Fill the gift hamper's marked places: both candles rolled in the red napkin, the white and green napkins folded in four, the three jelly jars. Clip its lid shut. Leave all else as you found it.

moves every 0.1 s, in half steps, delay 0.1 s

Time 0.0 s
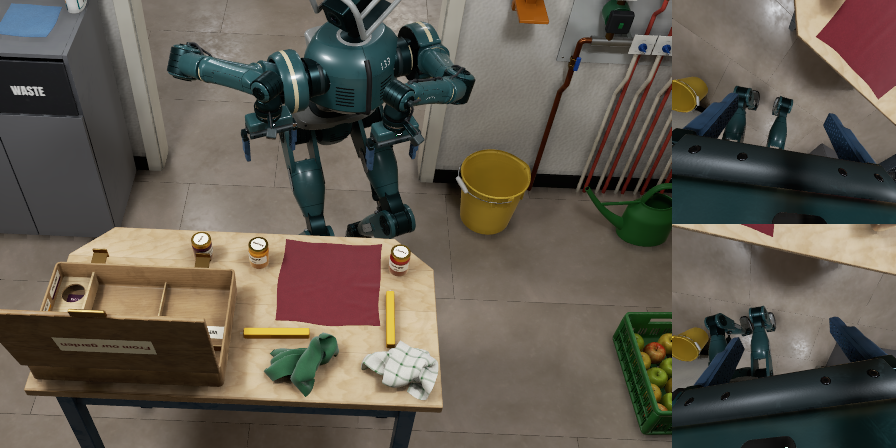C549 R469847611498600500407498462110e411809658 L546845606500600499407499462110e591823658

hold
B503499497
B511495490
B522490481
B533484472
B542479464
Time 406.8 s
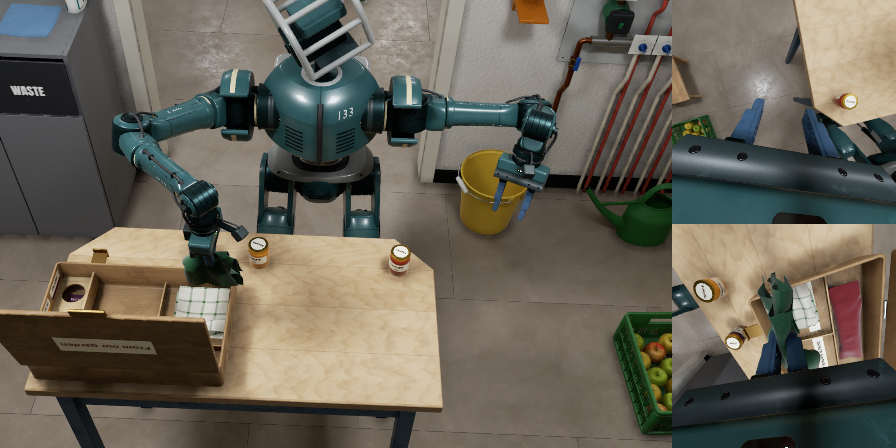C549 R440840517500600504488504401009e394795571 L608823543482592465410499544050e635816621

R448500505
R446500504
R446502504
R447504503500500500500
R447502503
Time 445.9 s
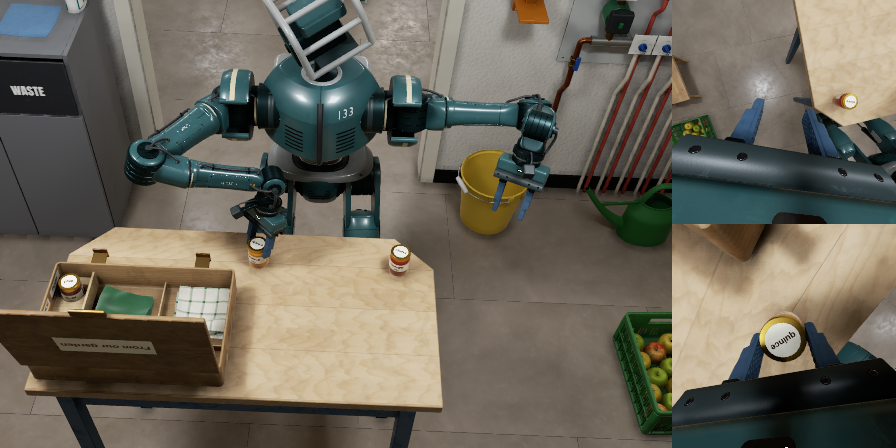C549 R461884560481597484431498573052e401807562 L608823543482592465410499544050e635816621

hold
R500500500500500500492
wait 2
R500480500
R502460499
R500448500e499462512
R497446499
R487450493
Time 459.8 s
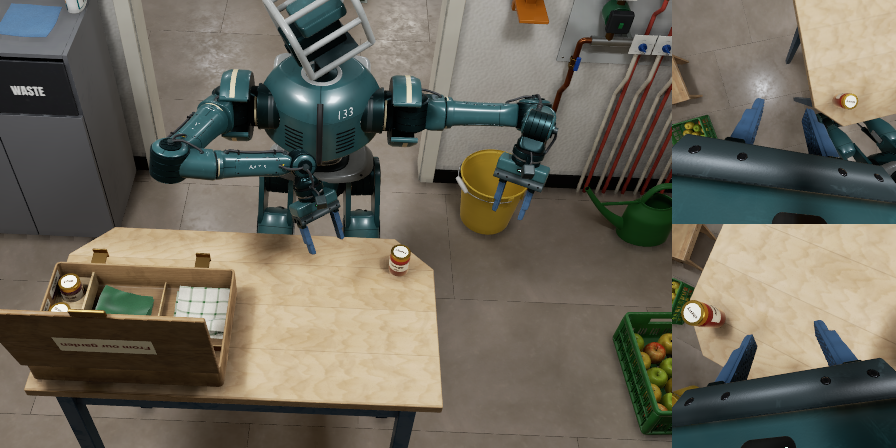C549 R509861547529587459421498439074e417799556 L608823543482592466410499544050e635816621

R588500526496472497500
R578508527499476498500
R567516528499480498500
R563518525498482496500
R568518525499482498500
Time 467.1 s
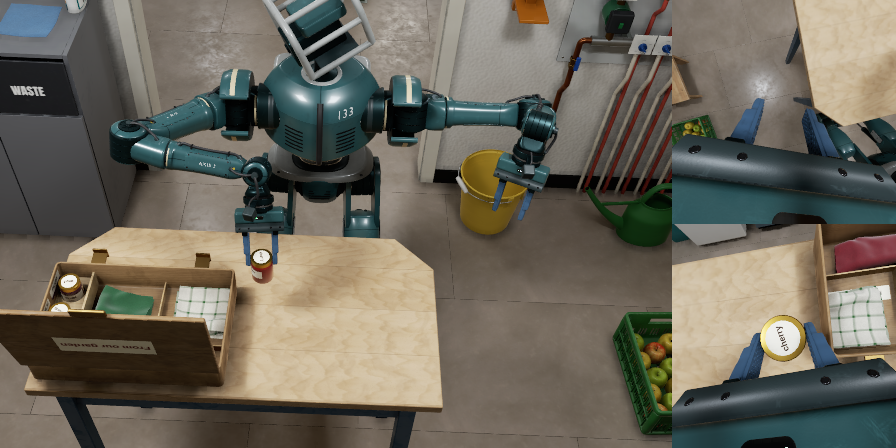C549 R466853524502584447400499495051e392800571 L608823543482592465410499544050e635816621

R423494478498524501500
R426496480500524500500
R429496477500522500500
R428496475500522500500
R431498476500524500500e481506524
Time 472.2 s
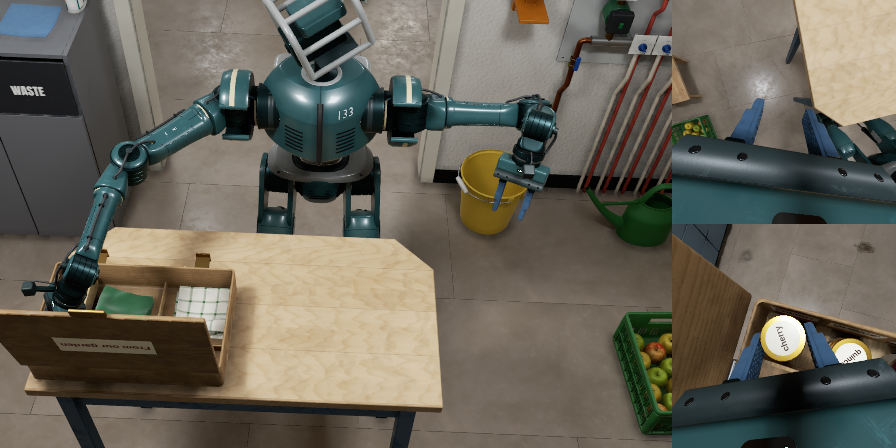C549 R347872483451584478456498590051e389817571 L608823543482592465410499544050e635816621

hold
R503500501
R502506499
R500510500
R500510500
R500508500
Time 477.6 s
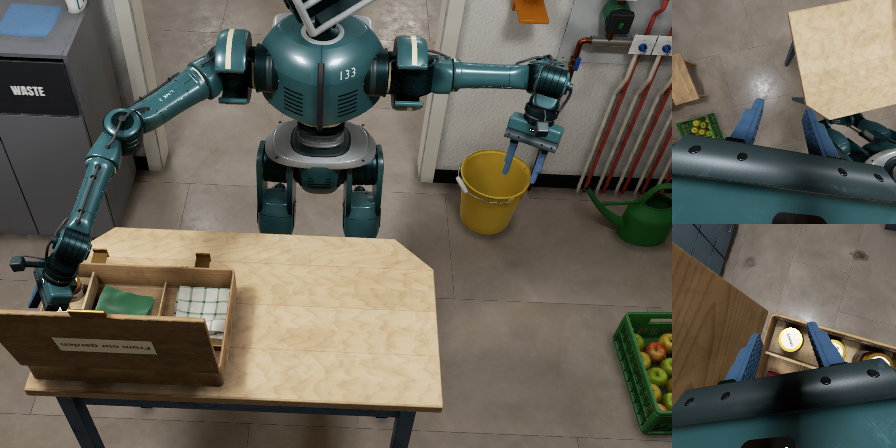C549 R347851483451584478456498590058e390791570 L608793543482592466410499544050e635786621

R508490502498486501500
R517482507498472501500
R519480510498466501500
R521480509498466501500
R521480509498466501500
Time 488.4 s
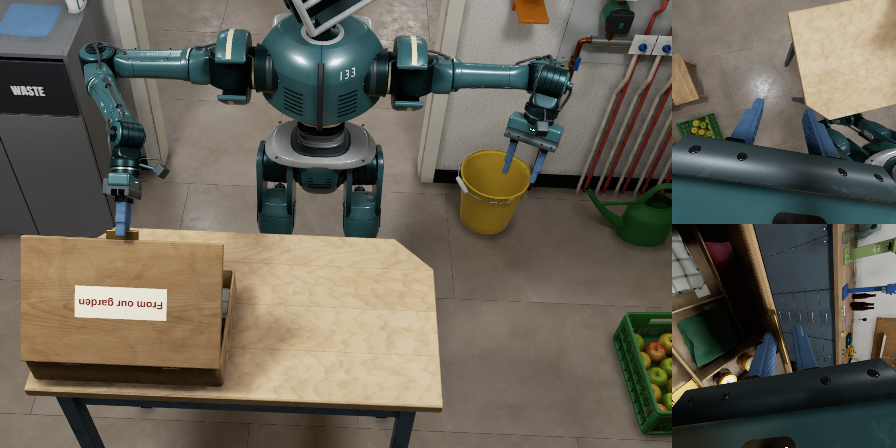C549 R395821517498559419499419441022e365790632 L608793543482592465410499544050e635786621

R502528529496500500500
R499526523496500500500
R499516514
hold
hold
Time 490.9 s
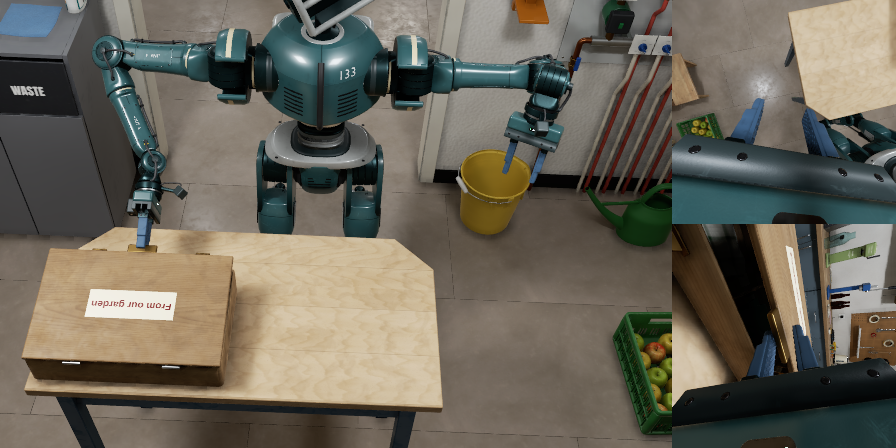C549 R396860538497536407500407464023e368796646 L608793543482592465410499544050e635785621

R500522504497500499497e492486459
R500520504e494488467
R501518502498500501500e497494468
R500516500
R499510498
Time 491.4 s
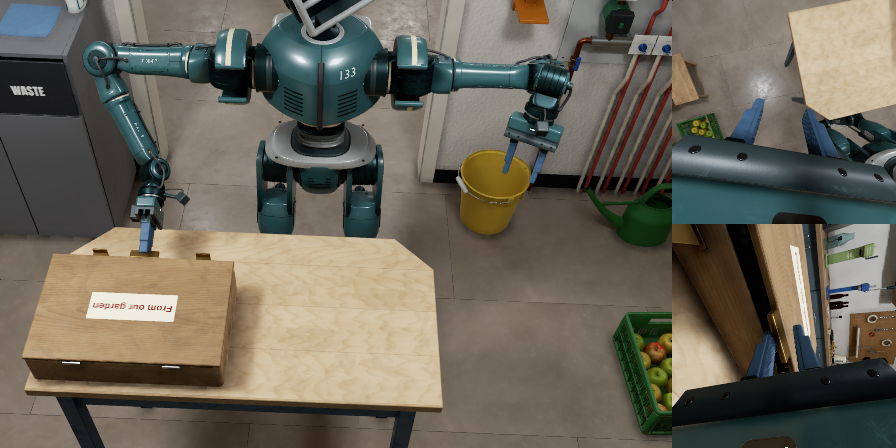C549 R396866540497534406500406466024e366793636 L608793543482592465410499544050e635785621

R500504500
hold
L500500500
R500500500
R498504501
R499508503499500498500
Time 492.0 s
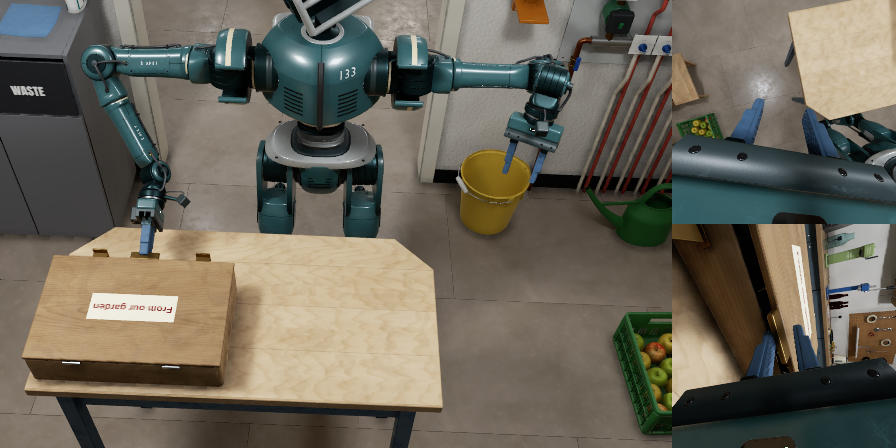C549 R396867539497533406500406467024e366792633 L608793543482592465410499544050e635785621

R499510503
R500508500
R500508500
R500506500500500500504
R500506500
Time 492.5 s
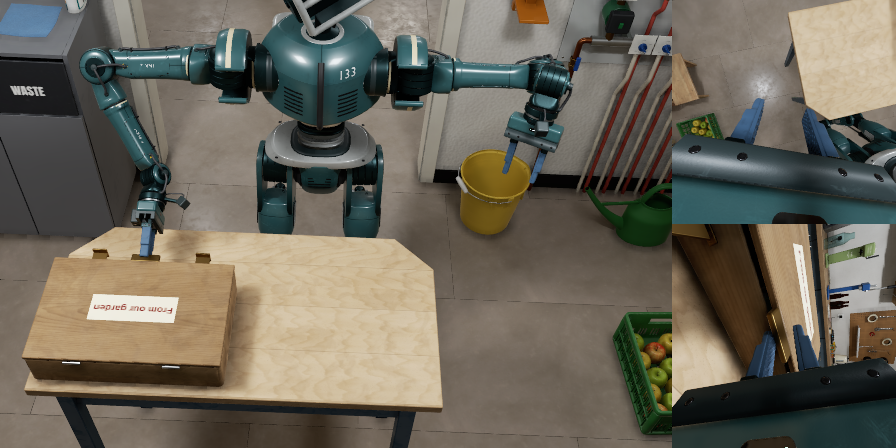C549 R396870540497533406499406467024e365792630 L608793543482592465410499544050e635785621

R500508500
R500508500498500501497
R500508500
R501508502
R501508502
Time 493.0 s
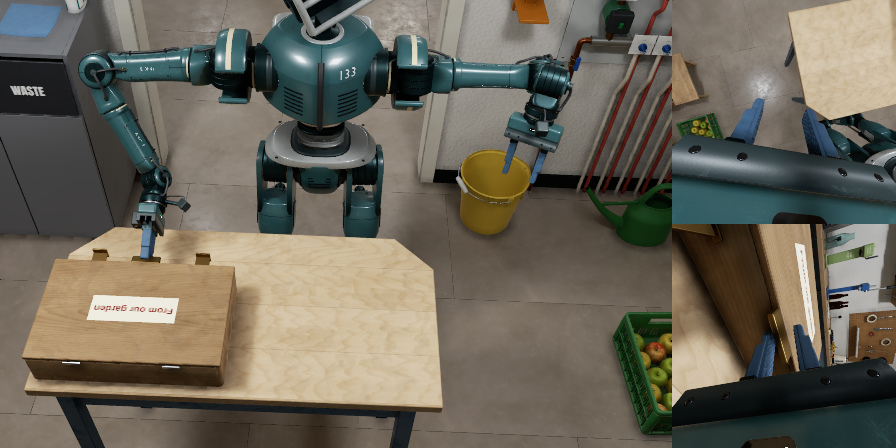C549 R396872540497532405499405468025e365792626 L608793543482592465410499544050e635785621

R501508502
hold
R498502501
hold
hold
R499496512502500499500
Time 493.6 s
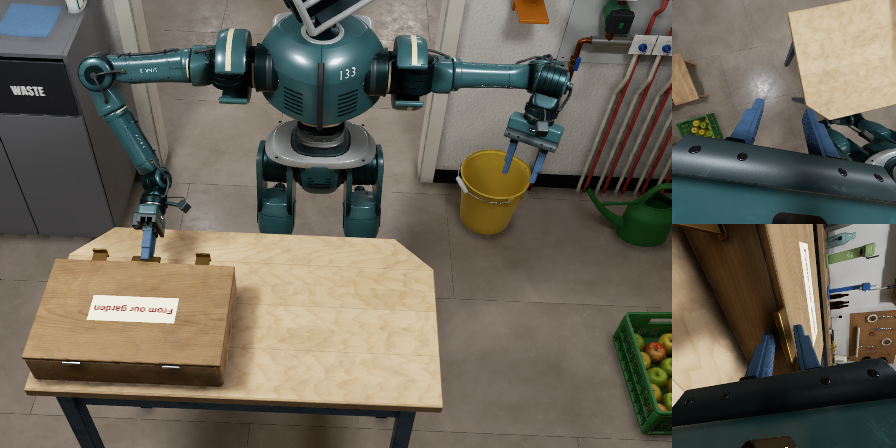C549 R396873540497532405499405468025e365792624 L608793543482592465410499544050e635785621

R499494523504502500500
R500492530e499494537
R498494530504500500495e500490534
R483504532509500500500e500486534
R468516533512500501490e501484531
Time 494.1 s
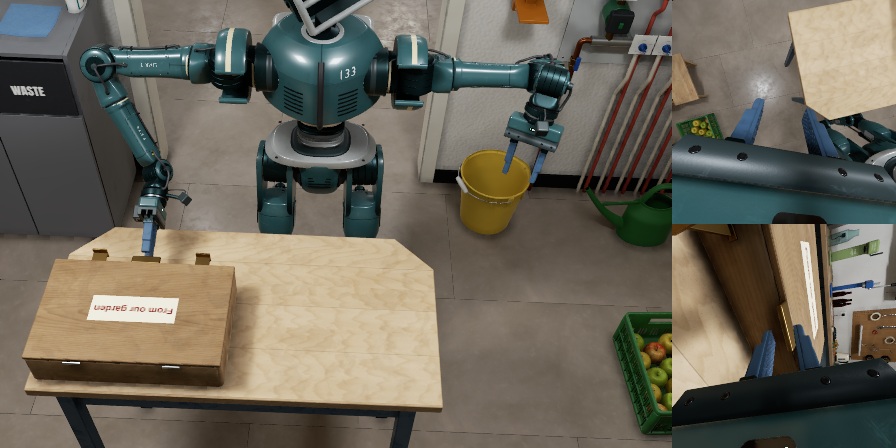C549 R396872546496535406499406465025e365791632 L608793543482592465410499544050e635785621

R461518532513500500500e503482530 Le500502500
R460516531513498500495e506480528
R459522524516500500500e503480514 Le500500500
R455528517518500500497e503484501
R455536513520500499500e500494500
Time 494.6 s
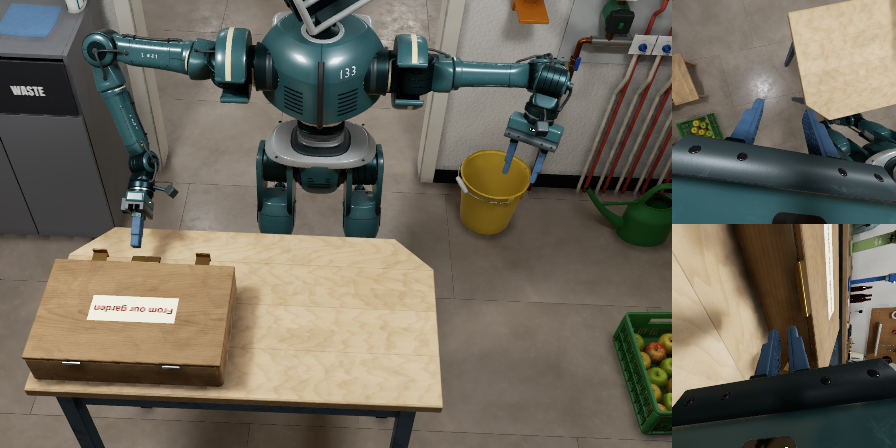C549 R385877554497547412499412453010e366786639 L608793543482592465410499544050e635785621

R452538512518500500495
R449534511518500500500
R450532513518500500500
R456524507515500499500
R464516501512500501500
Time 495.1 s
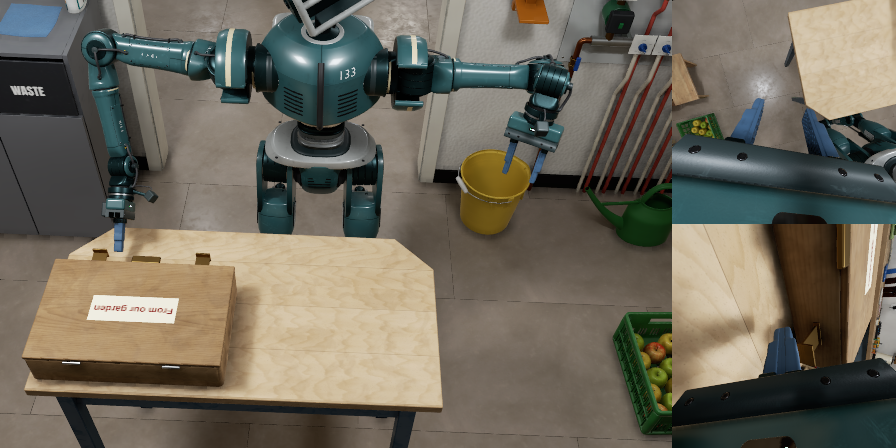C549 R372886558497561421499421439000e366785638 L608793543482592465410499544050e635786621

R468512499510500502500
R469512496509500500500
R479512491
R492512486
hold
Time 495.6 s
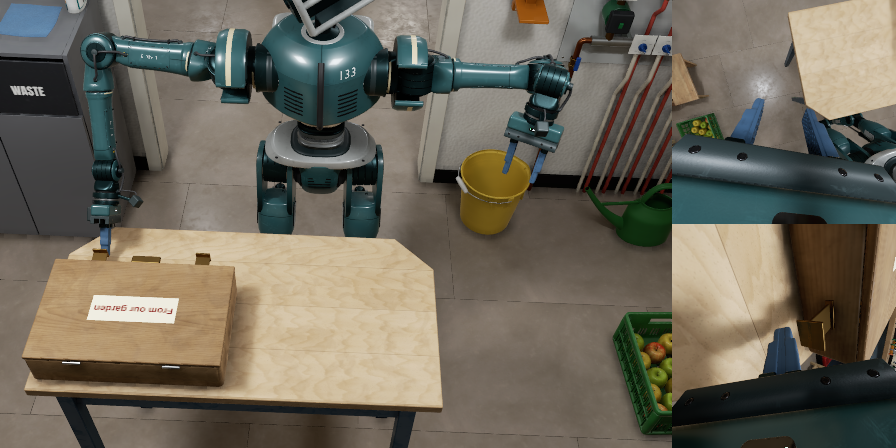C549 R364890557498568427499427432000e366787636 L608793543482592465410499544050e635786621

hold
hold
R500500500
R499500498
R497498495
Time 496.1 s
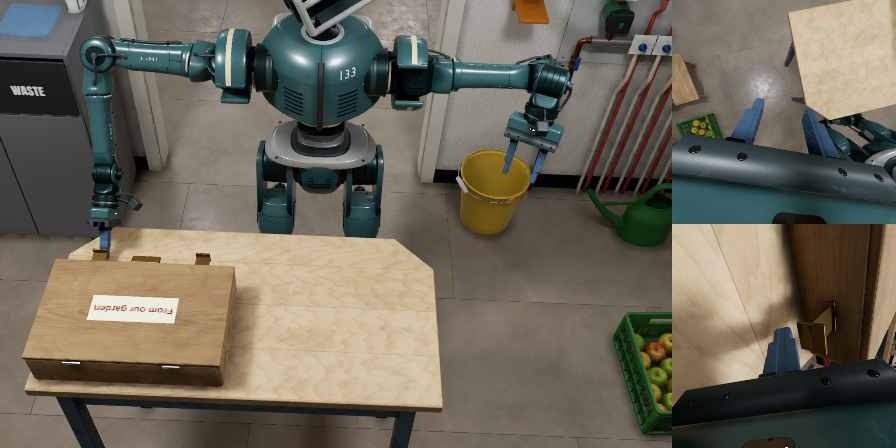C549 R364891556498568427498427432000e366787635 L608793543482592465410499544050e635786621

R496494493
R496492493
R496490497
R498490501
R500490500
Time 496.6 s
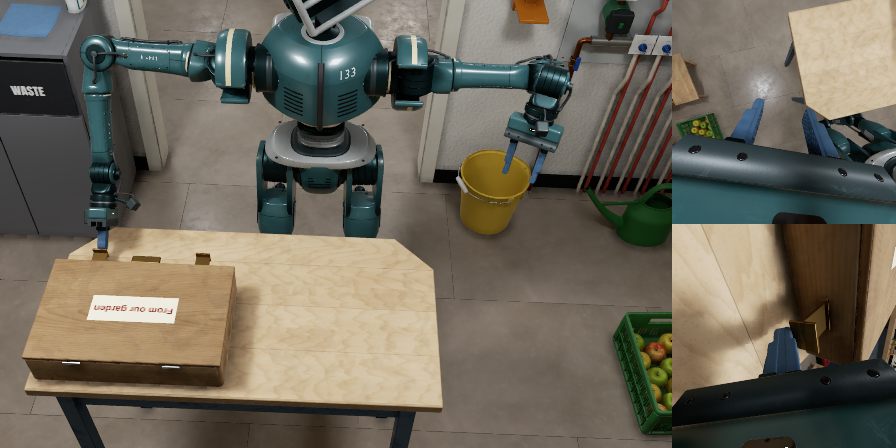C549 R363889555497568427498427432000e366787636 L608793543482592465410499544050e635786621

R500490500
R501488497
R501488497
R500488496
R500488496
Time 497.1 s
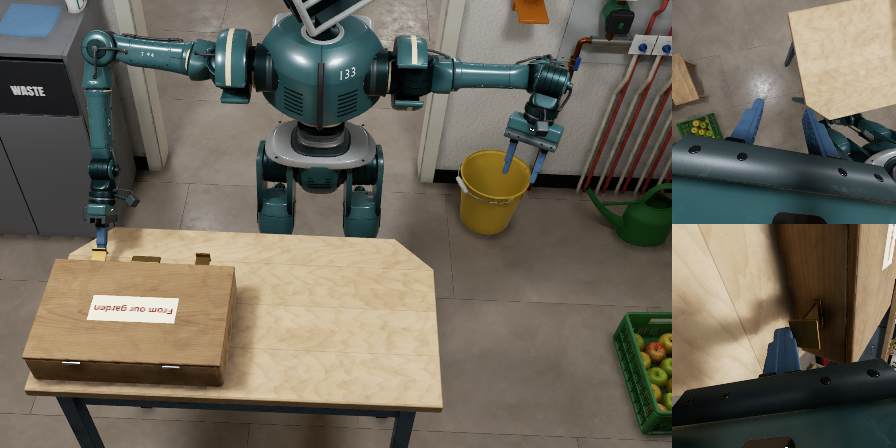C549 R363886555497568427499427432000e366786638 L608793543482592465410499544050e635786621

R500486496
R499486494
R499488494
R500490496
R500490496
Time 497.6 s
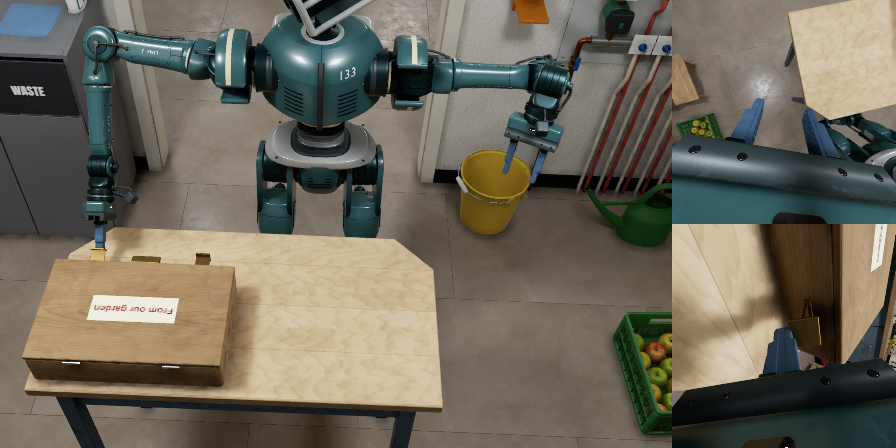C549 R363883554498568427499427432000e366784640 L608793543482592465410499544050e635786621

R501492493
R501494493
R501494493
R498494492
R498492492
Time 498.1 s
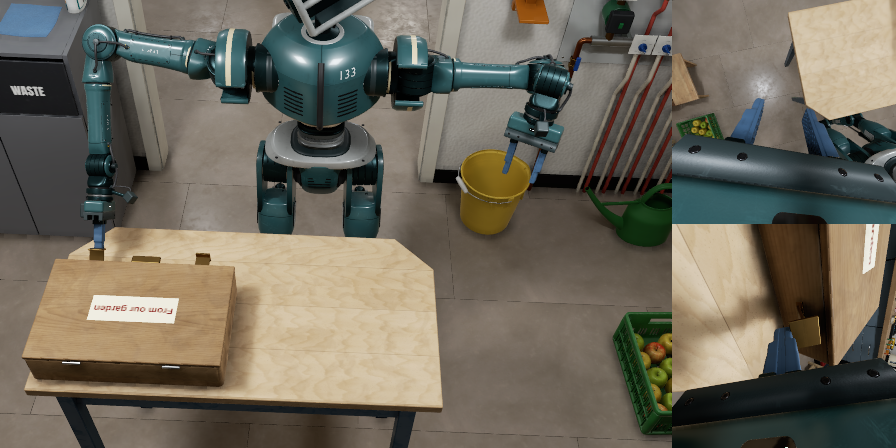C549 R363881552498568427499427432000e367784641 L608793543482592465410499544050e635786621

R501490493
R503490494
R502490495
R501492493
R498492492
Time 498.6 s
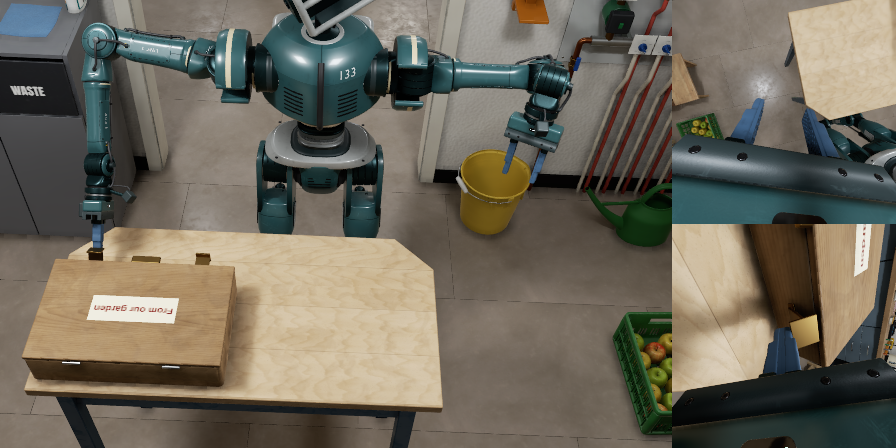C549 R363878551498568427498427432000e367783640 L608793543482592465410499544050e635786621

R500492491
R500492491
R502494492
R502494490
R502494490
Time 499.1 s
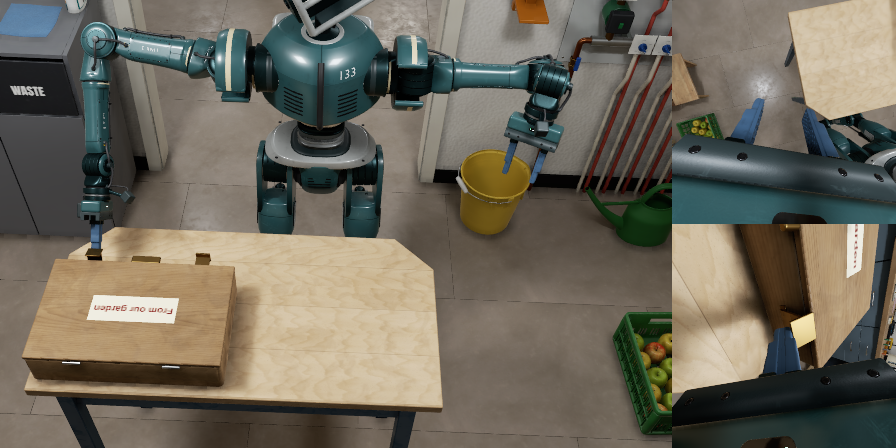C549 R363876548498568427499427432000e366781639 L608793543482592465410499544050e635786621

R500496491
R500496491
R500496491
R498496492
R499496494
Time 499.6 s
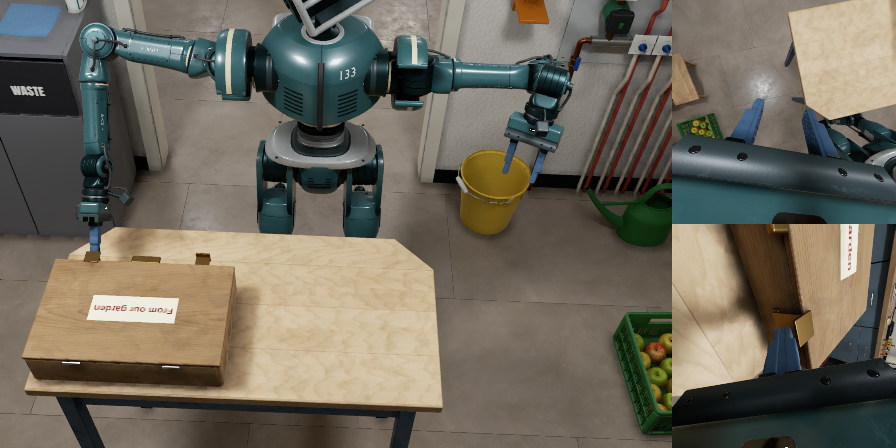C549 R363875546498568427499427432000e366780637 L608793543482592465410499544050e635786621

R501498493
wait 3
R499498498
R498498496
hold
R499498494
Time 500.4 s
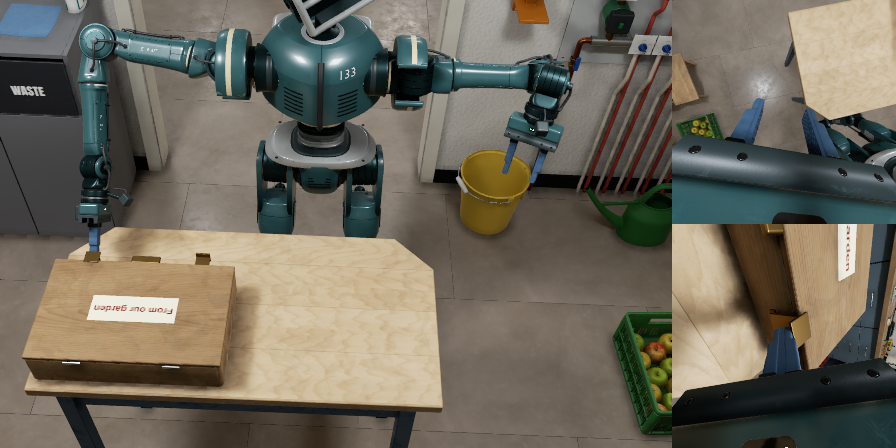C549 R363875545498568427498427432000e366780636 L608793543482592465410499544050e635786621

R498498492
R500500500500500500500
hold
hold
hold
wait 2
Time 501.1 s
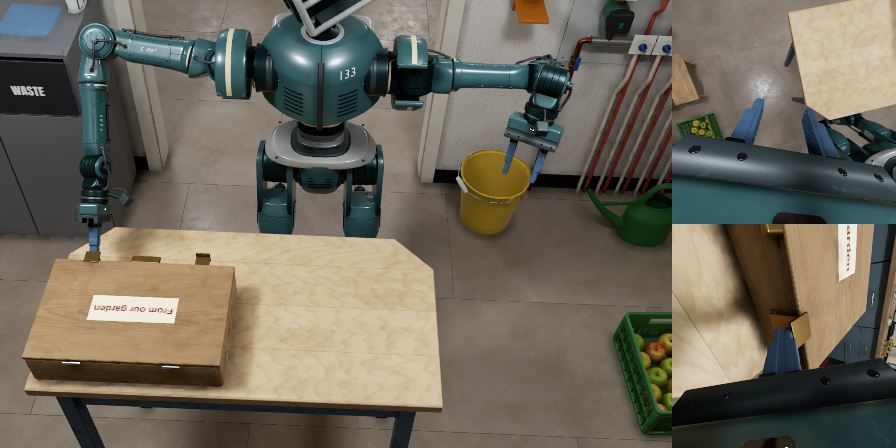C549 R363875545498568427498427432000e366780636 L608793543482592465410499544050e635786621

hold
R499498507499500503500
R501498515
R503498523
R507500521
R522508520
R540516520
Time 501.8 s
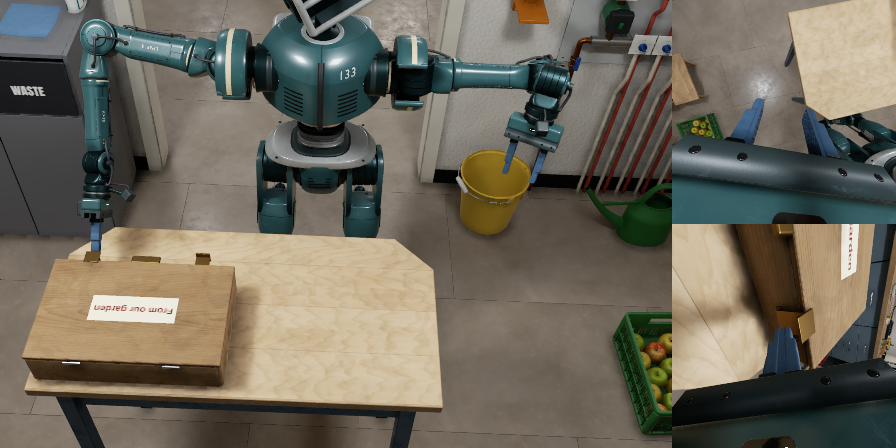C549 R363874549497568427499427432000e367778638 L608793543482592465410499544050e635786621

R549518519
R551518518
R548518518
R547516516
R552516513
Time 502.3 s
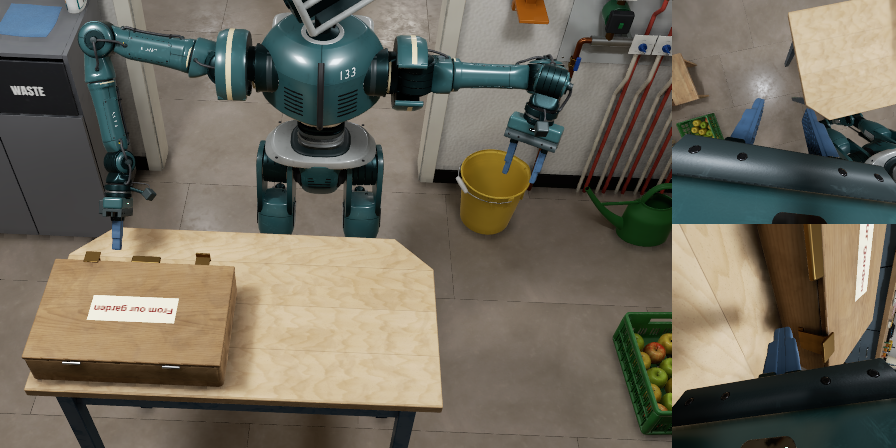C549 R376879554497568427499427432000e366777635 L608793543482592465410499544050e635786621

R558516510
R560514507
R559514505
R562514506
R563512507
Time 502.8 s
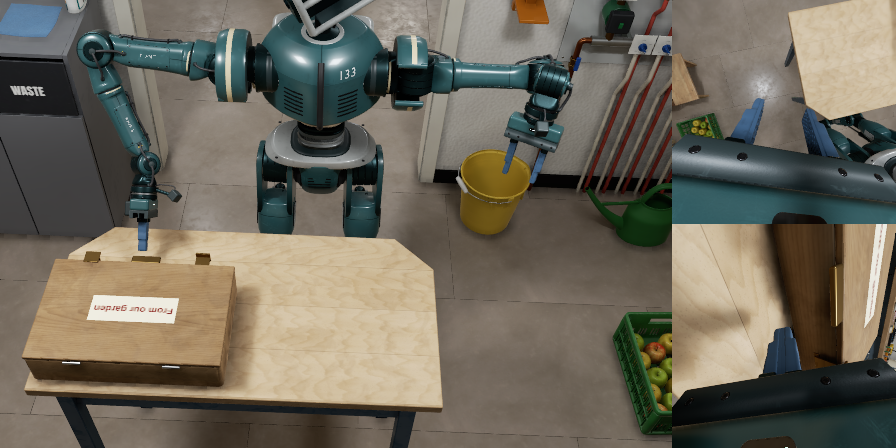C549 R391883557497568427499427432000e366782631 L608793543482592465410499544050e635786621

R563514507
R560518507
R559516505
R559510505
R556506502
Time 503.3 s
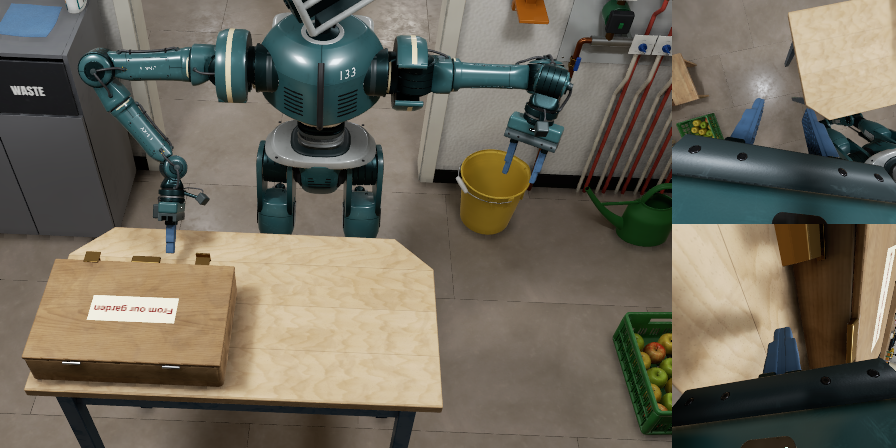C549 R408887558497568427499427432000e365792626 L608793543482592465410499544050e635786621

R553506497
R549506494
R550506496
R551506498
R549506494
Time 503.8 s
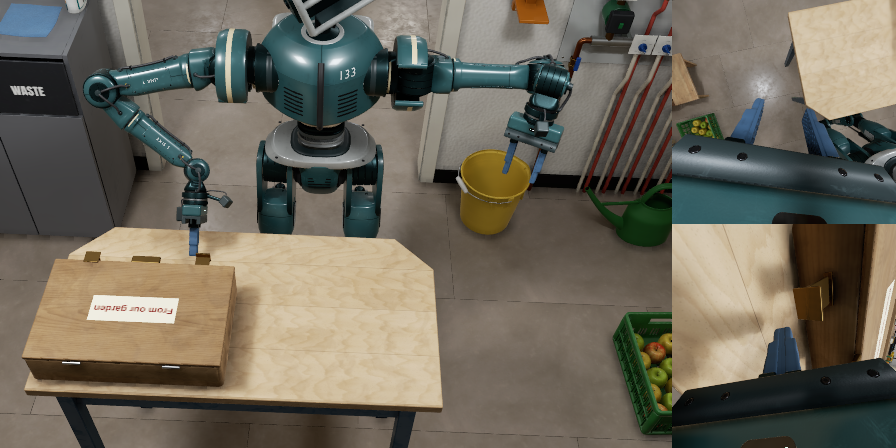C549 R422889558497568427499427432000e367804621 L608793543482592465410499544050e635786621

R529504487
R509504482
R500504487
hold
hold
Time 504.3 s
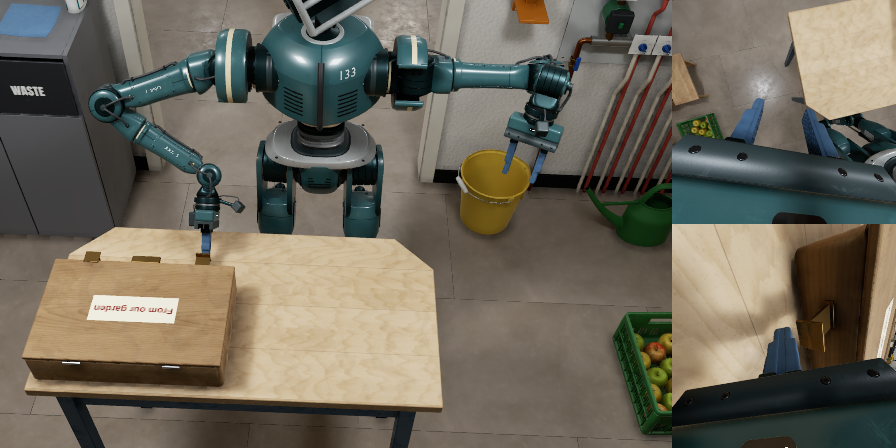C549 R429890555497568427499427432000e369811617 L608793543482592465410499544050e635786621

hold
R499500498
R499504494499500498500
R499506489
R499504489
R499496494
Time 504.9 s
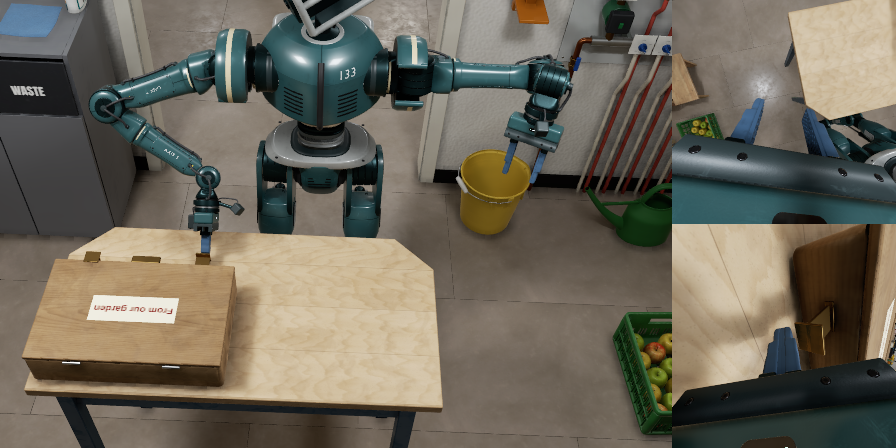C549 R429891553497568426499426432000e369812617 L608793543482592465410499544050e635786621

R500492500
R501490502
R500488500
R499488498
R499488498
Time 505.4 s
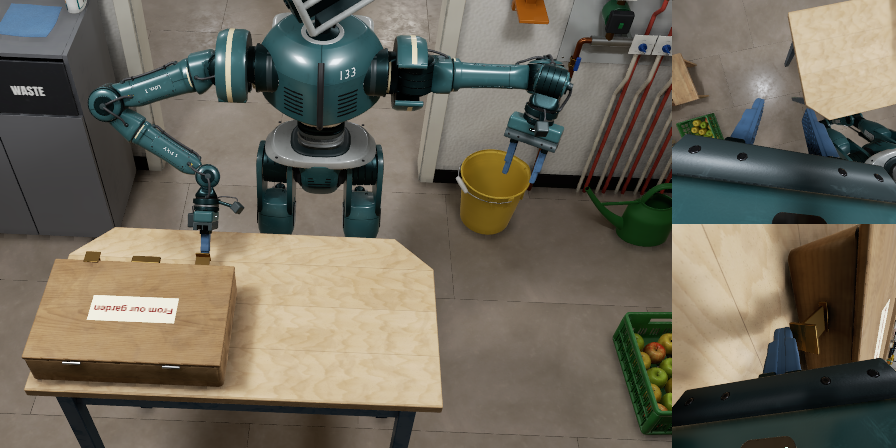C549 R429888553498568427499427432000e369810617 L608793543482592465410499544050e635786621

R498488496
R498488496
R499488494
R498488492
R497488490
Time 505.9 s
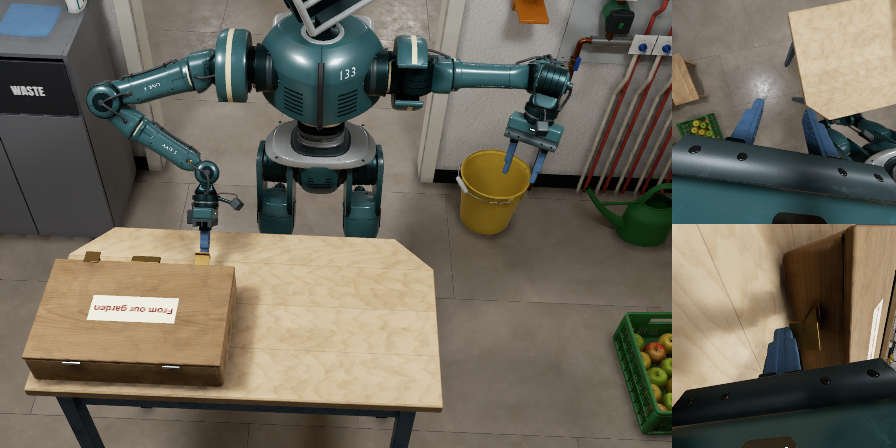C549 R429885553498568427499427432000e368808618 L608793543482592465410499544050e635786621

R498490492
R500490496
R500490496
R501492493
R502494490
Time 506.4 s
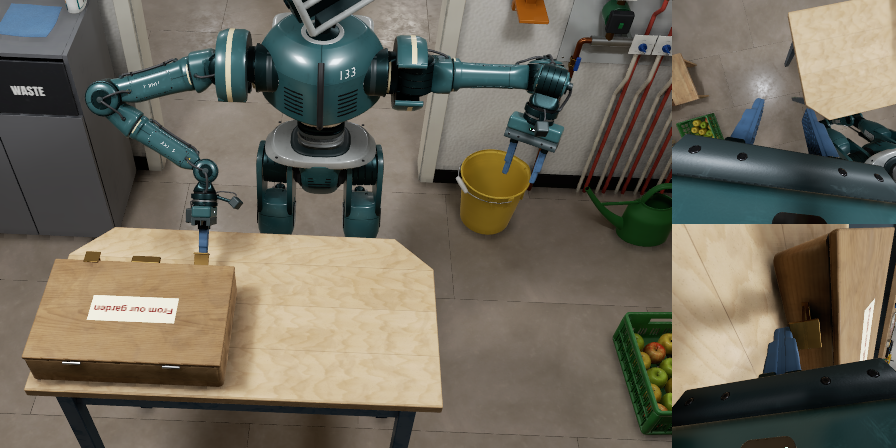C549 R428883552497568427499426432000e368807618 L608793543482592465410499544050e635786621

R502494492
R500492496
R500490496
R499490494
R498490492
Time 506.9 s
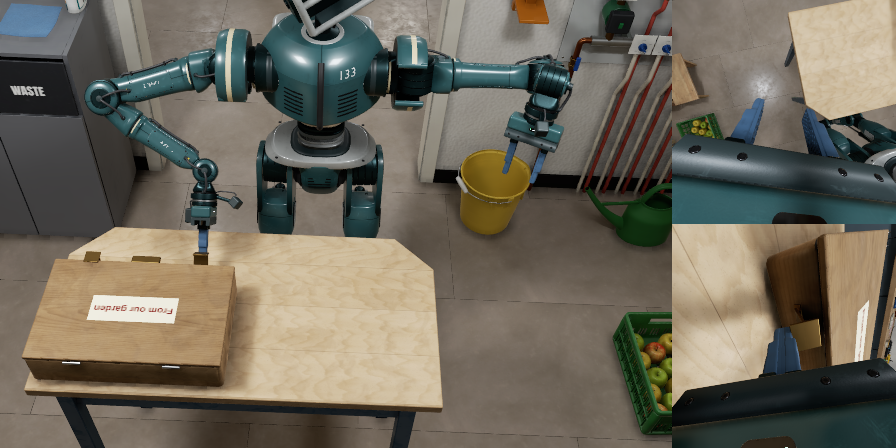C549 R429880550497568427499426432000e368806617 L608793543482592465410499544050e635786621

R498492492
R498492492
R500492491
R500492491
R500494491
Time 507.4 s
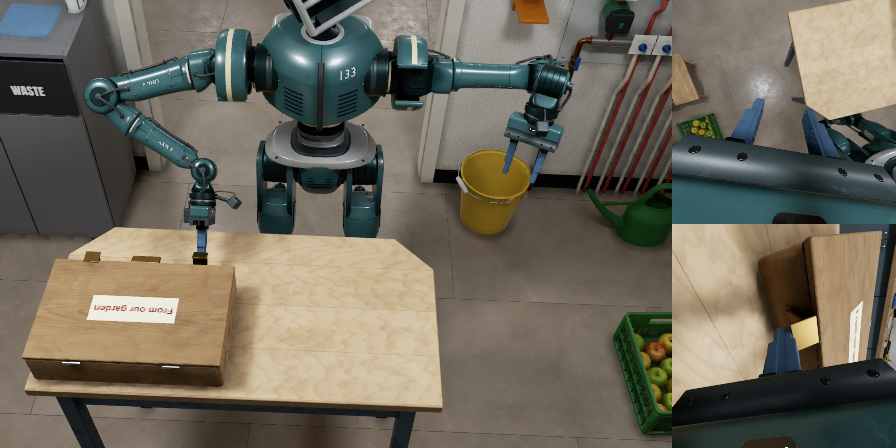C549 R428878548497568426499426432000e368805617 L608793543482592465410499544050e635786621

R502494490
R502494490
R502494490
R501496493
R501496493
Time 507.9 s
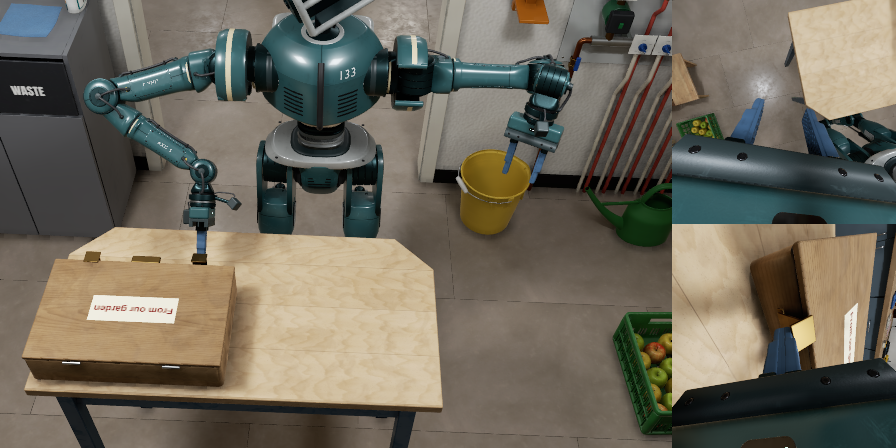C549 R429876545497568426499426432000e368805616 L608793543482592465410499544050e635786621

R501496493
R499498494
R498498496
R498498496
R500498496
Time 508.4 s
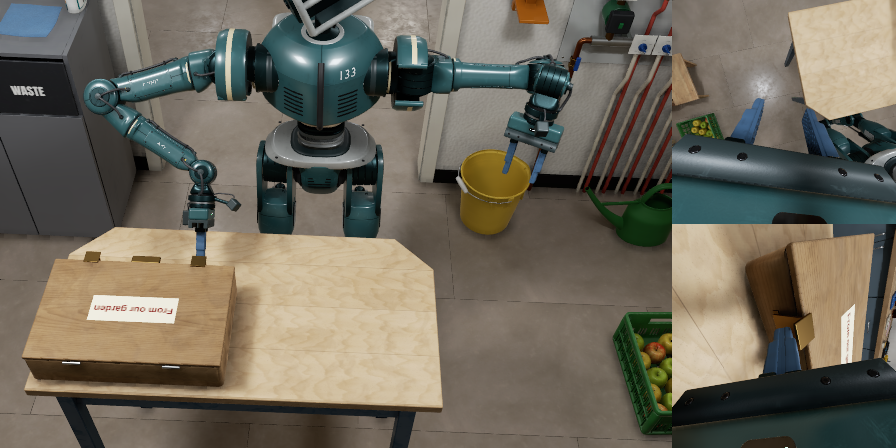C549 R428876544497568426499426432000e368805616 L608793543482592465410499544050e635786621

hold
R501500497
R500500496
R500500496
R500500496
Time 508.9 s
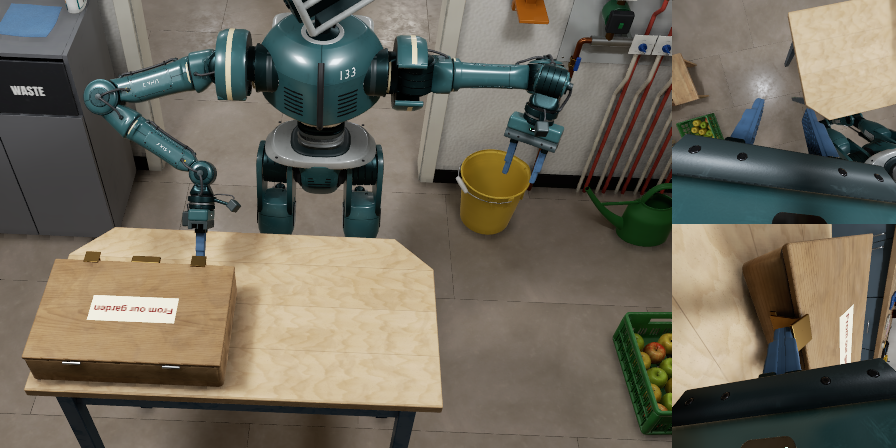C549 R428875543497568426499426432000e368806616 L608793543482592465410499544050e635786621

hold
R501500497
R501500497
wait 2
R500496509
R500494521
R501494527
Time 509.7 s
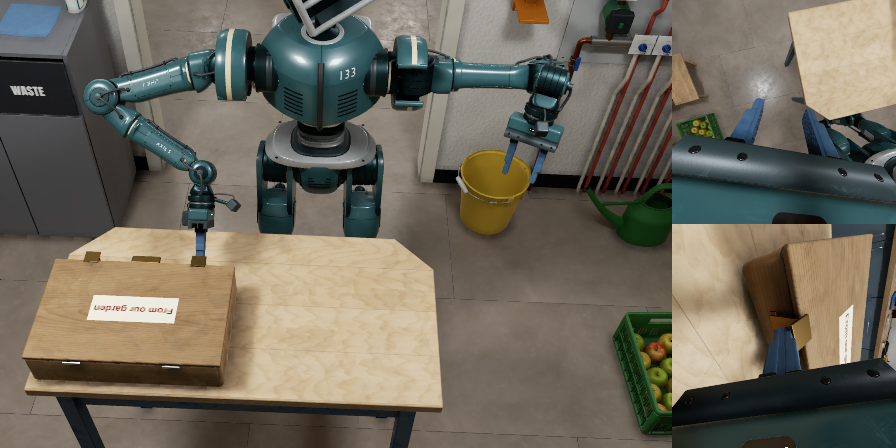C549 R428875543497568426499426432000e368805616 L608793543482592465410499544050e635786621

R498494526500500500514
R485488524506500499500
R475478520513500500525
R470472520516500500500
R469474523515500499521
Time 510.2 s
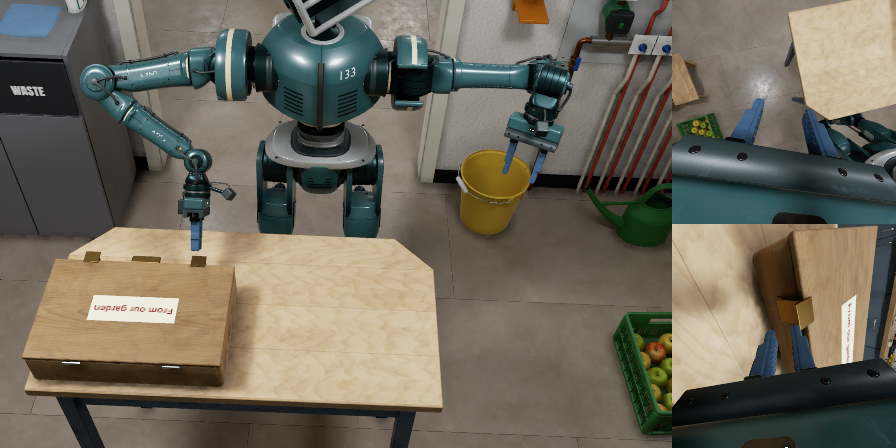C549 R425871550497572431499431428024e366798620 L608793543482592465410499544050e635786621

R472478519513500500500
R483486511509500500500
R495496503
hold
hold
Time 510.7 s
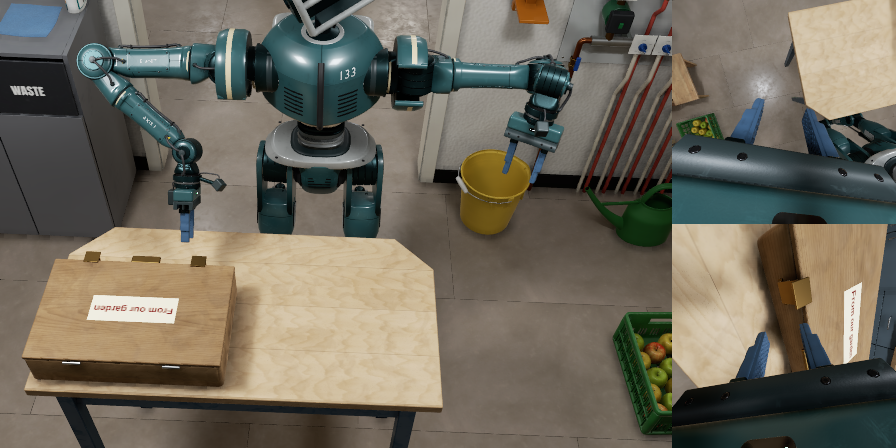C549 R420867554498578437498437422040e365788626 L608793543482592465410499544050e635786621

hold
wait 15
R485490501509500500540
R471478504518500500530
R466472504521500500500
R468474503522500499507
